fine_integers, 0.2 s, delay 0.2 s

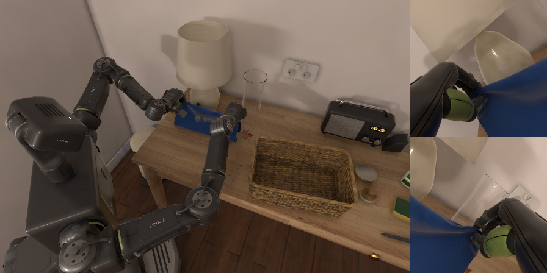R 649 192 132, 38 36 -85, 61 59 52, 0, tips 20 48 121, 21 63 127, 3 53 124, -12 50 122, -27 52 109. L 466 367 130, 34 39 -86, -56 -64 -52, 0, tips 21 -49 120, 20 -63 127, 5 -55 124, -13 -52 122, -28 -53 109. Camera 263 -506 863, 23 64 -73, 93 -36 -3
64928,19190,13221,11036,26095,7377,0,1965,4809,12082,2138,6302,12699,304,5331,12403,-1237,5006,12177,-2735,5193,10917,46596,36692,13038,-24554,9238,-2609,0,2078,-4930,11982,2035,-6286,12668,472,-5461,12397,-1256,-5152,12153,-2761,-5346,10903

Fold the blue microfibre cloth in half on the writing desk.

63274,17399,9711,11197,26486,6593,0,2079,7695,10286,1949,3282,11388,443,4425,11926,-1238,4998,12178,-2726,5189,10917,45006,34971,9574,-25105,9449,-2316,0,2047,-7519,10374,1961,-3471,11438,498,-4616,11964,-1257,-5144,12154,-2753,-5341,10904
